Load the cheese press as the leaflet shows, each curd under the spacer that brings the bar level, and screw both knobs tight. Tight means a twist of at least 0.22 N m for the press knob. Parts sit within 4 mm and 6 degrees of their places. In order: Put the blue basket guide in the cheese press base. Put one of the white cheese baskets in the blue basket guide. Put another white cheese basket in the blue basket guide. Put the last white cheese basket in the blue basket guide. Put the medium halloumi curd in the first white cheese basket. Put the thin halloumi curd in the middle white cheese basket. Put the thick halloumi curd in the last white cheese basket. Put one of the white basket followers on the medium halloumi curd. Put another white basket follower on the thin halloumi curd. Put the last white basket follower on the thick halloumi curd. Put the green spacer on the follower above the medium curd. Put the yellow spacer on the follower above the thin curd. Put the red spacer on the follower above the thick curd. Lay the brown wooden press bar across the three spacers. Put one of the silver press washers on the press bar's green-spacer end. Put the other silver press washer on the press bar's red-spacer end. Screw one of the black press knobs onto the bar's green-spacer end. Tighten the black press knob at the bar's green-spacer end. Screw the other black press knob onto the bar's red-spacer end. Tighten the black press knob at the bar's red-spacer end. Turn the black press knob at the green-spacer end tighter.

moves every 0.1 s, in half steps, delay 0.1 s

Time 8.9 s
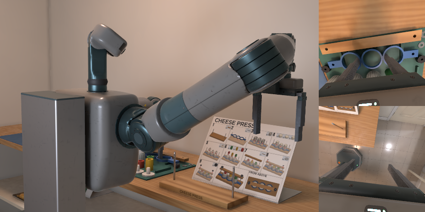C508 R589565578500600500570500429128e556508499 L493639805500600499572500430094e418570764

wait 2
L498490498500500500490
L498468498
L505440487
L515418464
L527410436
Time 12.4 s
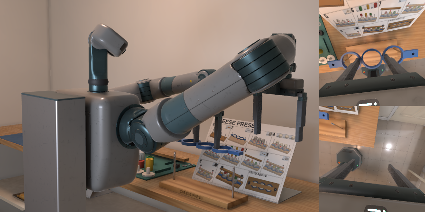C508 R589565578500600500570500429128e556508500 L547598683500600500569500428094e484549737

L496506499
hold
L496500499
hold
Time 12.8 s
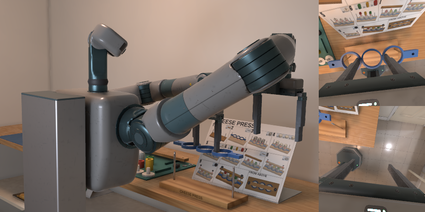C508 R589565578500600500570500429128e556508500 L547601683500600499569500428094e484551737

hold
L493502496
L484512489500498500500
L477522483
L477530483
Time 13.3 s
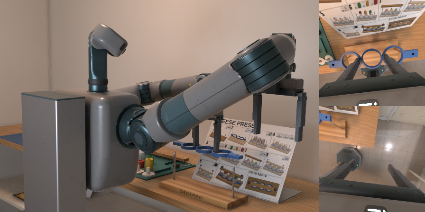C508 R589565578500600500570500429128e556508500 L547602683500600499570500428094e484551737

L480530488500498500500
L487526493
L493522496
L496518499
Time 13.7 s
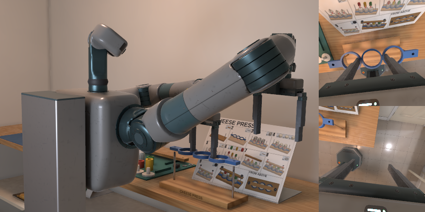C508 R589565578500600500570500429128e556508500 L544607680500600500570500429094e483554738

L496514499
hold
hold
hold
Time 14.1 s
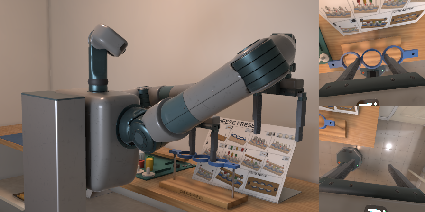C508 R589565578500600500570500429128e556508500 L544610680500600500571500429094e483556738

L498498500
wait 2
L498502502494500499500
L498508502490500500500
L495518503490500500500
L496526501
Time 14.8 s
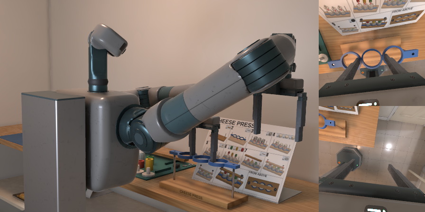C508 R589565578500600500570500429128e556508500 L544610680500600497571498429094e482557739

L496540501
L498554502
L496574499504500501500
L496588499510500500500
